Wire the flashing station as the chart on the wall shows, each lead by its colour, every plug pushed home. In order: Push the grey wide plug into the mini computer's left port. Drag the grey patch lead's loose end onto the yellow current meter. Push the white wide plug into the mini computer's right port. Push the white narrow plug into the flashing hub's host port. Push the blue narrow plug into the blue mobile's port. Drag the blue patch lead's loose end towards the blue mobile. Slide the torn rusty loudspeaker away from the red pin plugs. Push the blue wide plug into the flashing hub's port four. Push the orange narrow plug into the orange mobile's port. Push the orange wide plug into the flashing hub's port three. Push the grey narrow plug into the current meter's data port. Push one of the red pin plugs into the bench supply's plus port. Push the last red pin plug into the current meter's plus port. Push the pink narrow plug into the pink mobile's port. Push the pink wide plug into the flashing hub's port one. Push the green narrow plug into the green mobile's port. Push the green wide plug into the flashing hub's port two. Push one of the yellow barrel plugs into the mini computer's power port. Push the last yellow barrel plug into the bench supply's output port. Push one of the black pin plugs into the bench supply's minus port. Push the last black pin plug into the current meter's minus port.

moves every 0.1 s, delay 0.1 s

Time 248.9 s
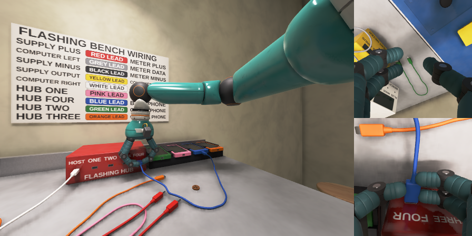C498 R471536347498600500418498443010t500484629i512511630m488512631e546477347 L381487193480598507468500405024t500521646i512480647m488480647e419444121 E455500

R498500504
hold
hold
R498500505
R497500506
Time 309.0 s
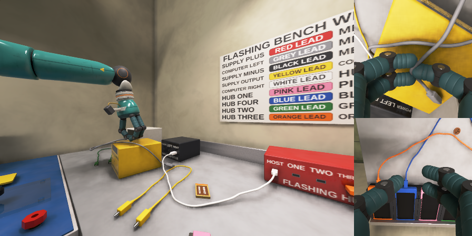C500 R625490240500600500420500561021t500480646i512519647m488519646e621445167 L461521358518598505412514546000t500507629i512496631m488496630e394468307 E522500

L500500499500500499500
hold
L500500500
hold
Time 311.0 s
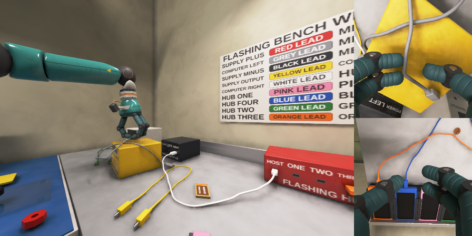C500 R625490240500600500420500561021t500480646i512519647m488519646e621445167 L460520361509600500407508535020t500519629i512482630m488482630e397468310 E522500

L500497512494488509500
L500498512495488506500
L499499512496489503500
L498499512497489501500
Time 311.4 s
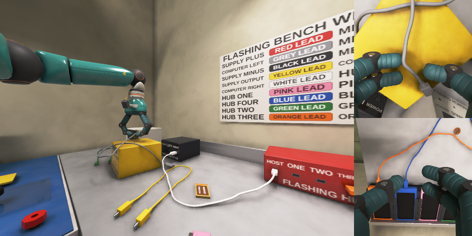C500 R625490240500600500420500561021t500480646i512519647m488519646e621445167 L460519366499600492402500518021t500520629i512481631m488481630e408469317 E522500

L498500512497490501500
L497500511497491501500
L498501509497492500500
hold
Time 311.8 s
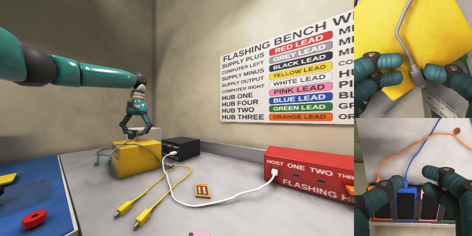C500 R625490240500600500420500560021t500480646i512519647m488519646e621445167 L459519371499599487400500503021t500520629i512481630m488481630e413470319 E522500

L499501501
hold
hold
L499501503500495500500t500498500
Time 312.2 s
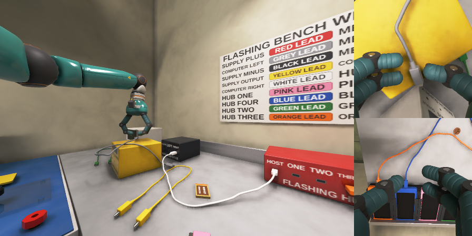C500 R625490240500600500420500561021t500480646i512519647m488519646e621446167 L459519371500599486400500501021t500520629i512481630m488481630e414470320 E522500

L498502505500489500500t500499500i500501500m500501500
L498503507500486500500
L498503507500486500500
L499504505500490500500
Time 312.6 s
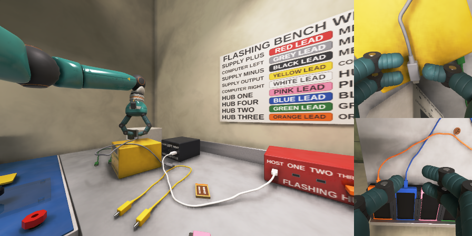C500 R625490240500600500420500561021t500480646i512519647m488519646e621445167 L458520374502599486401500485020t500519629i512482630m488482630e415471320 E522500

L500505502500495500500
L500505501
L500505501
L500505500
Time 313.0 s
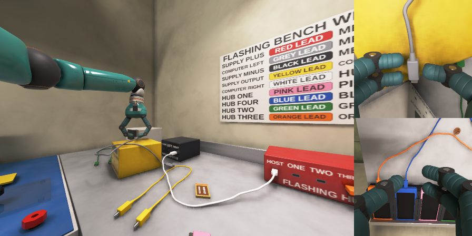C500 R625490240500600500420500561021t500480646i512519647m488519646e621445167 L458522375503599486402500478020t500519629i512482630m488482630e415471320 E522500

L500504499
L500502499
L500501500
hold
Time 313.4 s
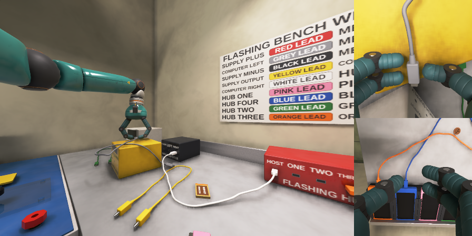C500 R625490240500600500420500561021t500480646i512519647m488519646e621445167 L458523375503599486402500478020t500519629i512482630m488482630e415472320 E522500

hold
hold
L501499499
hold
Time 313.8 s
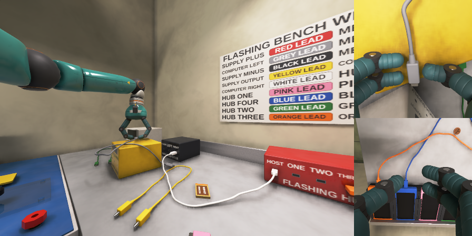C500 R625490240500600500420500561021t500480646i512519647m488519646e621445167 L458523375503599486402500478020t500519629i512482630m488482630e415472320 E522500

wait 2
Lt500496500i500505500m500505500
hold
Lt500496500i500505500
Lt500497500i500505500m500505500
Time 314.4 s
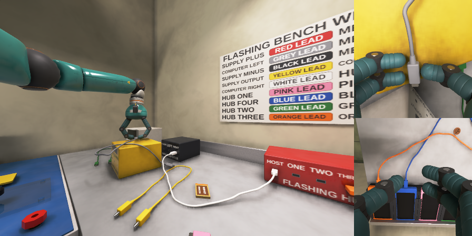C500 R625490240500600500420500561021t500480646i512519647m488519646e621445167 L458523374503599486402500478014t500516629i512485631m488485630e415472320 E522500

Lt500497500i500505500m500505500
Lt500502500i500502500m500505500
Lt500500499i500501499m500500499
Lt500496497i500503498m500502498
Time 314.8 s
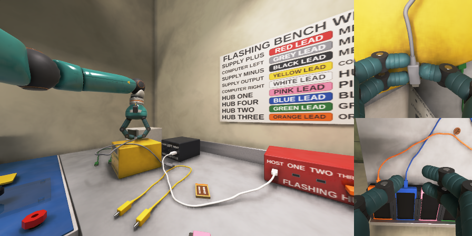C500 R625490240500600500420500561021t500480646i512519647m488519646e621445167 L458523374503599486402500478009t500515630i512489631m488489631e415472320 E522500

Lt500492495i500504497m500503497
Li500505497
Lt500493497i500506497m500506497
hold
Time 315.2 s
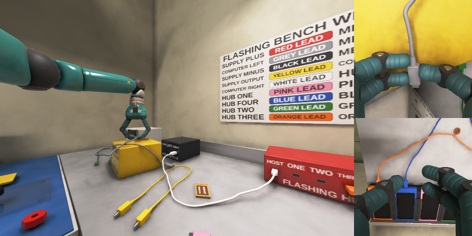C500 R625490240500600500420500561021t500480646i512519647m488519646e621445167 L458523374503599486402500478007t500514628i512489630m488489630e415472320 E522500

hold
L500497500t500493497
L500494500t500495498i500504498m500504498
L500491500
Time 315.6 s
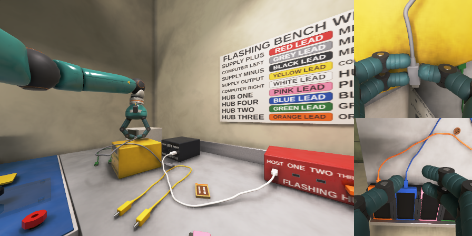C500 R625490240500600500420500561021t500480646i512519647m488519646e621445167 L458523374503599486402500478007t500513628i512490630m488489630e415472320 E522500

L500490500
L500489500
L499490500
L499493500
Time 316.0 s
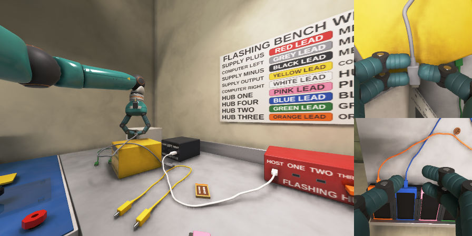C500 R625490240500600500420500561021t500480646i512519647m488519646e621445167 L458518374503599486402500478007t500514629i512490630m488489630e416470320 E522500

hold
hold
hold
L501494497502501501500
